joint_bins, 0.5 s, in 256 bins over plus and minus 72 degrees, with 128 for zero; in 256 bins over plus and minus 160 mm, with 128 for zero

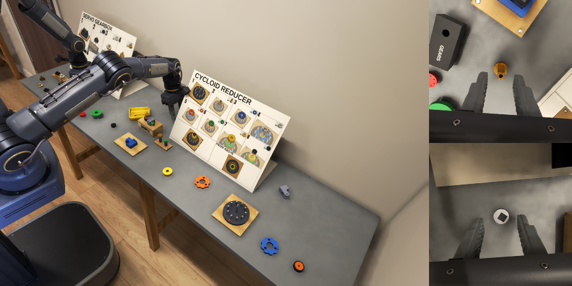R joints -7 76 2 41 -34 70 105, 669 -144 37, 2 -17 -98, -99 -11 0, 42. L joints -21 43 -34 107 4 34 115, 447 238 59, 0 0 -100, 83 56 0, 32. Torso joints 530. Base. Camera 62 -899 809, 54 47 -70, 71 -70 8

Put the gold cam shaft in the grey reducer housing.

128 129 128 128 128 128 128 103 129 129 128 128 128 127 128 67 128 128 128 128
